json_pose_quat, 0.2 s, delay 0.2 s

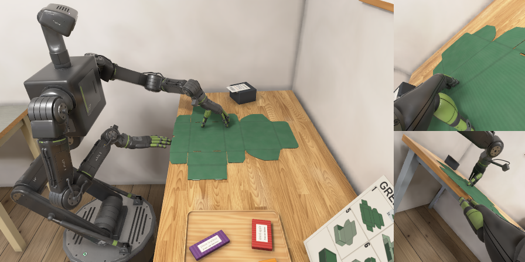R 303 22 737, 32 12 -94, 88 32 34, 30, tips 55 104 74, 27 144 97, 5 153 102, -17 145 97, -40 122 85. L 607 134 817, 1 0 -100, -100 0 -1, 96, tips 15 12 123, 21 -106 124, 4 -107 125, -13 -107 122, -28 -104 102. Base. Camera 582 -1027 1543, -5 84 -55, 100 3 -5
{"right": {"position": [0.303, 0.022, 0.737], "rotation": [0.098, 0.564, 0.807, 0.144], "gripper": 0.030, "thumb": [0.055, 0.104, 0.074], "index": [0.027, 0.144, 0.097], "middle": [0.005, 0.153, 0.102], "ring": [-0.017, 0.145, 0.097], "little": [-0.040, 0.122, 0.085]}, "left": {"position": [0.607, 0.134, 0.817], "rotation": [0.003, -0.707, 0.707, -0.002], "gripper": 0.096, "thumb": [0.015, 0.012, 0.123], "index": [0.021, -0.106, 0.124], "middle": [0.004, -0.107, 0.125], "ring": [-0.013, -0.107, 0.122], "little": [-0.028, -0.104, 0.102]}, "base": [0.000, 0.000, 0.000]}

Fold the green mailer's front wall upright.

{"right": {"position": [0.304, 0.021, 0.737], "thumb": [0.056, 0.104, 0.074], "middle": [0.005, 0.153, 0.103], "little": [-0.040, 0.123, 0.085]}, "left": {"position": [0.607, 0.134, 0.815], "rotation": [0.000, -0.707, 0.708, 0.000], "middle": [0.004, -0.107, 0.126]}}
